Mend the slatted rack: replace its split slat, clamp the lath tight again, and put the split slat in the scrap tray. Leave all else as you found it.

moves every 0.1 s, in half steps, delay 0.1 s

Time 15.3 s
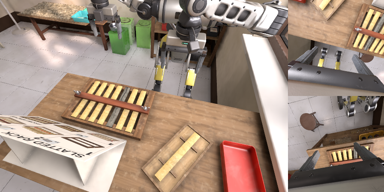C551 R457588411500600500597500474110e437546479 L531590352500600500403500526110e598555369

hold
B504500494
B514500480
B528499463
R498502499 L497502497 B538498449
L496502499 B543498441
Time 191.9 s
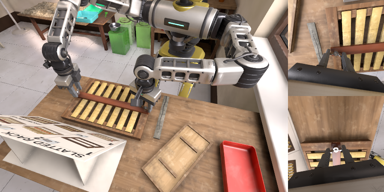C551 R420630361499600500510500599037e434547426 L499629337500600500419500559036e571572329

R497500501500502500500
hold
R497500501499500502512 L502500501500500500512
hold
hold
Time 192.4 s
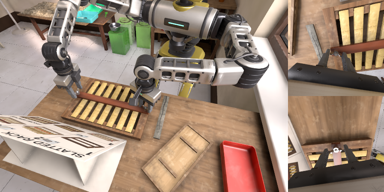C551 R420630361499600500517500599049e434547426 L499629337500600500423500564049e571572329

hold
R500500500500492500500 L498500499500492500500
R500500500501462498500e492512505 L498500499501462498500
R500500500503428499500 L499502502501430498500
R500500500502406501500 L500502500500408500500
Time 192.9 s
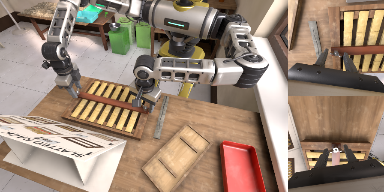C551 R420629361499600500497500600049e433548427 L499629337500600500412500548048e571572329

R502500501500396500500 L500500500500396500500
R502500501500392500500e488520510 L501498498500390500500e502488501
R500502500502392501500 L500500500500390500500
R500502500503392499500 L500500500500390500500
R500498500503390499500 L500500500500392500500
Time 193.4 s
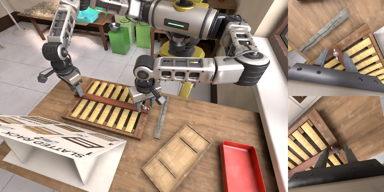C551 R420630361499600500414499551049e431552429 L499629337500600500412500452048e571570330

R500500500500390500500 L500500500500392500500
R500500500500392500500e491516507 L500500500500390500500
R500500500502392501500 L501500498500390500500
R500500500503390499500 L500500500500392500500
R500500500501390498500 L500500500500392500500
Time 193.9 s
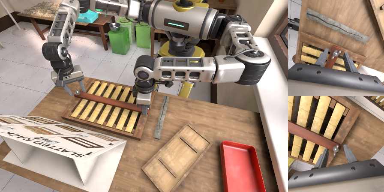C551 R420629361498600500413499451049e429555430 L499629337500600500497500400048e571569330

R500500500500394500500 L500500500500392500500
R502500501502402501500 L500500500500402500500e497486501
R500500500502418501500 L500500500500420500500
R498500499500454500500 L499500502500454500500
hold
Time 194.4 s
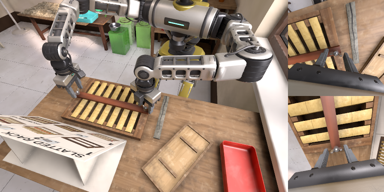C551 R420629361498600500482500402049e428556431 L499629337500600500575500434048e571567330

L500498500500498500500
hold
hold
hold
R500500500500500500485 L500500500500500500485
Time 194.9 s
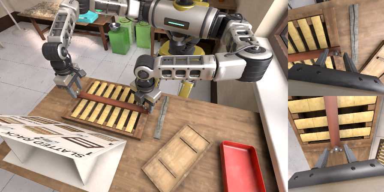C551 R420629361498600500483500401049e428556431 L499629337500600500577500436048e571567330

hold
hold
R502500501500522500500 L500502500500522500500
R502500501500556500500 L500502500500556500500
R502500501500582500500 L500502500500584500500
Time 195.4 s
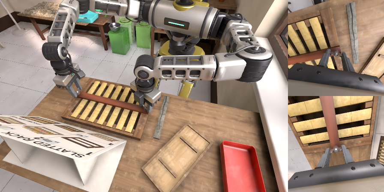C551 R420629361498600500471500404037e428556431 L499629337500600500568500427036e571567330

R502500501498600499500 L500502500500600500500
R502500501498608499500 L500502500500606500500
R502500501498610499500e508490496 L500502500500608500500
R502500501498610499500 L500502500500610500500
R502500501500610500500 L500502500500610500500e500502500
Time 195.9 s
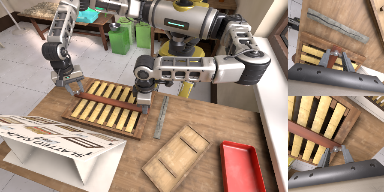C551 R420629361499600500405499470037e430553429 L499629337500600500478500402036e571569330

R500500500500608500500 L500502500500610500500
R500500500499608502500e506488494 L500502500500610500500
R500500500499610502500 L500502500500610500500
R500500500498610499500 L499502502500610500500
R500502500498610499500e509488493 L499502502500608500500
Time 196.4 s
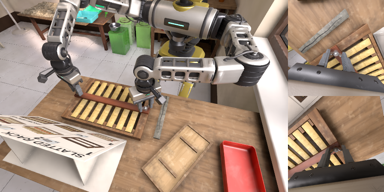C551 R420629361499600500426499567037e433549427 L499629337500600500405500470036e571570329

R498502499500610500500e506496496 L499502502500608500500
R498500499499602502500e501500498 L499502502502604501500
R498500499499592502500 L499502502502594501500
R498500499498564499500e500500500 L500502500500564500500
R498500499500528500500 L500502500500528500500
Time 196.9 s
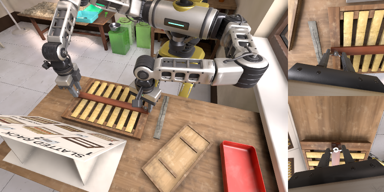C551 R420630361499600500510500600037e434547426 L499629337500600500419500559036e571572329

hold
hold
R498500499500500500515 L500502500500500500515
R498500499500500500512 L500502500500500500512
hold
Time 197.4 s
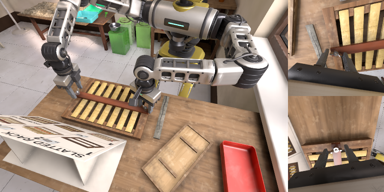C551 R420630361499600501517500599051e434547426 L499629337500600500424500565052e571572329

R502500501
R502500501500490500500 L500498500500492500500
R500500500500460500500 L500498500500462500500
R500500500500430500500 L500500500500428500500
R500500500500408500500 L500502500500406500500
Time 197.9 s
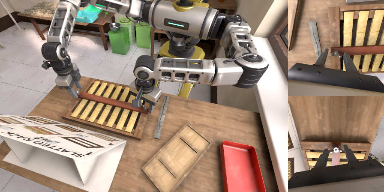C551 R420629361499600500496500600049e434548427 L499629337500600500412500548048e571572329

R500502500502396501500e486518510 L500500500500396500500
R500502500502392501500 L500500500500392500500
R500500500501392498500 L499500502500392500500
R500500500501390498500 L499500502500392500500
R500500500502390501500e493516508 L500498500500390500500e499488502
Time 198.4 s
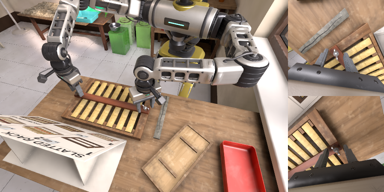C551 R420630361499600500414499551049e431552428 L499629337500600500412500452048e571571329

R500500500502392501500 L500500500500390500500
R500500500500392500500 L502500501500390500500
R500500500500390500500 L500500500500392500500
R500500500503390499500 L501498498500392500500
R498500499503392499500 L501500498500390500500
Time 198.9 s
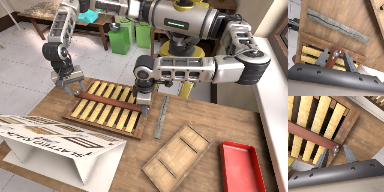C551 R420630361499600500413499451049e429555430 L499629337500600500497500400048e571569330

R500500500500394500500 L501500498500392500500
R500500500500402500500 L500500500500402500500
R500500500502418501500 L500500500500420500500e499488502
R500500500502454501500 L500500500500454500500
hold
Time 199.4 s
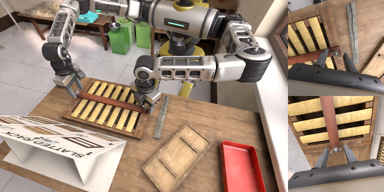C551 R420630361498600500481500402049e429557430 L500629337500600500575500434048e571567330

hold
R500500500500500500485 L500500500500500500485
hold
hold
hold
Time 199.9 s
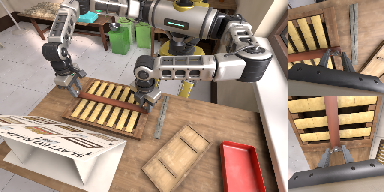C551 R420630361498600500484500401037e428557430 L499629337500600500577500436036e571567330

hold
R500500500498522499500 L500500500500522500500
R500500500498556499500 L500500500500556500500
R500500500500584500500 L500500500500584500500
R500500500500600500500 L500500500500600500500
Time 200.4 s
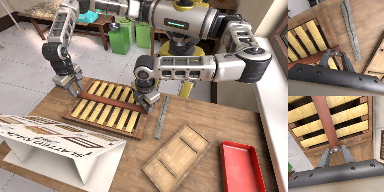C551 R420630361499600500457500410037e429556430 L499629337500600500556500417036e571567330

R500500500498606499500 L498500499500608500500
R501500498497608501500 L500500500500610500500
R501500498499610502500e506488494 L500500500500610500500
R501500498499610502500 L500500500500610500500
R500500500497610501500 L500500500500608500500
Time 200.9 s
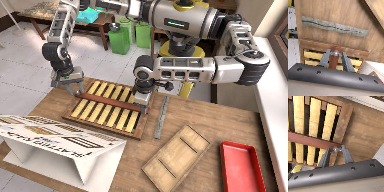C551 R420630361499600500401499490037e431552429 L499629337500600500458500409036e571570330

R500500500497610501500 L500500500500608500500
R500500500498608499500 L500500500500610500500
R500500500500608500500e509490493 L500500500502610501500
R500500500500610500500 L500500500502610501500
R500500500498610499500e503496499 L500500500500610500500
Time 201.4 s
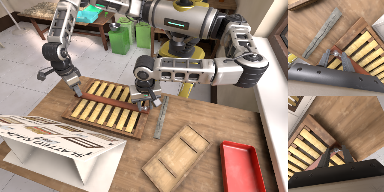C551 R420630361499600500441499581037e433548427 L499629337500600501400500490036e571571329

R500500500497602501500e499502502 L500500500499602502500
R500500500500592500500e499502502 L500500500500592500500e500498500
R500500500500564500500 L500500500500564500500
R500500500500528500500 L500500500500528500500
hold
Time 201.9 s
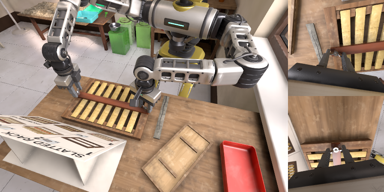C551 R420630361499600500515500599037e434547426 L499629337500600500423500563036e571572329

hold
R500498500500500500512 L500500500500500500512
hold
hold
hold
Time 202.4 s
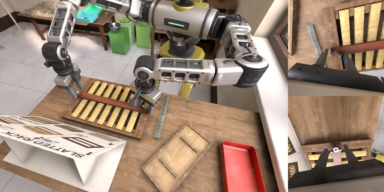C551 R420630361499600500516500599049e434547426 L499629337500600500423500564048e571572329

R500502500500492500500 L500500500500492500500
R500502500500462500500 L500500500500462500500
R500500500500430500500 L500500500500430500500
R500500500502408501500e488518510 L500500500500408500500
R500502500502396501500 L500500500500396500500
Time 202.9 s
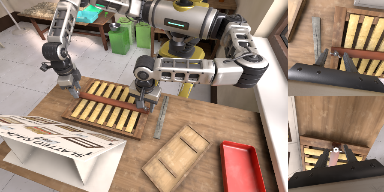C551 R420630361499600500488500599049e433548427 L499629337500600500408500540048e571572329

R497502501503392499500 L498500499500392500500
R500500500501390498500 L498500499500390500500
R500498500500390500500 L500500500500390500500
R500498500502392501500e491516507 L500500500500390500500e499488502
R500500500503392499500 L500500500500390500500
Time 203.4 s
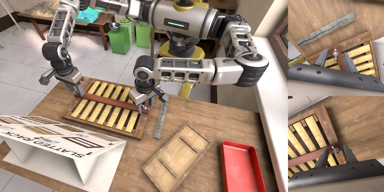C551 R420630361499600500405499532049e431552429 L499630337500600500424500435048e571571329

R498502499501390498500 L500500500500392500500
R500500500500390500500 L500500500500392500500
R502500501500392500500 L500498500500390500500
R500500500502392501500 L500498500500390500500
R500500500502394501500 L500500500500394500500
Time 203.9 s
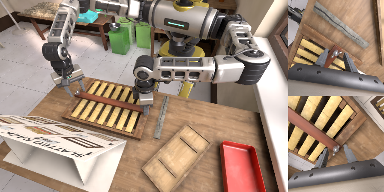C551 R420630361499600500424499434049e429555430 L499629337500600500518500402048e571569330

R500500500503402499500 L500502500500402500500
R499500502503418499500 L502502501500418500500
R500500500500454500500 L502500501500454500500e499490502
hold
R500500500500498500500
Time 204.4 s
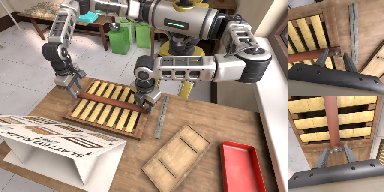C551 R420630361499600500483500401049e428557430 L499629337500600500577500436048e571568330

hold
R500500500
R500500500500500500485 L500500500500500500485
hold
hold
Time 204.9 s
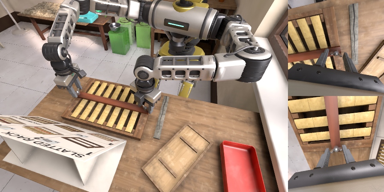C551 R420630361499600500484500401037e429557431 L499629337500600500577500436037e571567330

hold
R500500500500508500500 L500500500500508500500
R500500500500540500500 L500500500500538500500
R500500500498572499500 L500500500500570500500
R500500500497592501500 L500500500500592500500
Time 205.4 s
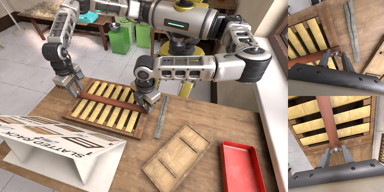C551 R420630361499600501464500407037e429556430 L499629337500600500562500422036e571568330

R500500500499604502500 L500500500500604500500
R501500498498608499500 L500500500500610500500
R501500498498608499500 L500502500500610500500
R501500498497610501500e506488496 L500502500500610500500
R501500498499610502500 L500502500500610500500
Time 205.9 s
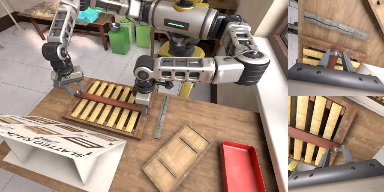C551 R420630361499600500405499469037e431552429 L499629337500600500478500402036e571570330

R500500500499608502500 L500500500500610500500
R498500499497608501500 L500500500500608500500
R498500499497610501500e509486493 L500500500500608500500
R499500497500610500500 L500500500500610500500
R499500497498610499500e504496495 L500500500500610500500
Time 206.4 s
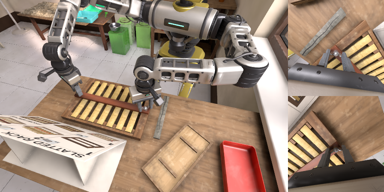C551 R420630361499600500426499567037e433548427 L499629337500600500405500470036e571572329

R498500499497608501500e497500501 L500500500500608500500
R500500500499598502500e497500501 L500500500500598500500
R500500500500580500500 L500500500500580500500
R500500500498546499500 L501500498500546500500
hold
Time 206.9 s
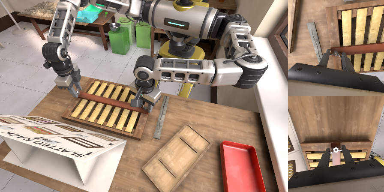C551 R420630361499600500514500599037e434547426 L499630337500600500422500562036e571572329

R500500500500502500500 L500500500500502500500
hold
R500500500500500500512 L500500500500500500512
hold
hold
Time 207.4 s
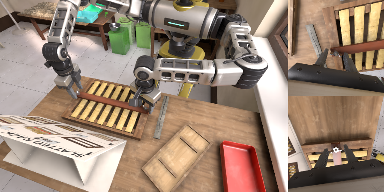C551 R420630361499600500517500599049e434547426 L499630337500600500424500564048e571573329

hold
R500500500500492500500 L500500500500492500500
R500500500502462501500e494512506 L500500500500462500500
R499500502502430501500 L500500500500430500500
R500500500501408498500 L500500500500408500500e499490502
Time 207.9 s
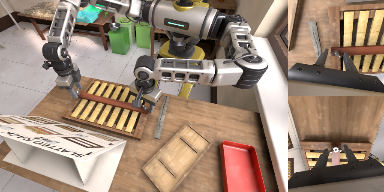C551 R420630361498600500496500600049e433548427 L499630337500600500412500548048e571573329

R500500500503396499500 L500498500500396500500
R500500500502392501500 L498498499500390500500
R501500498500390500500 L500500500500390500500
R500502500501390498500 L500500500500390500500
R498500499502390501500 L500500500500390500500
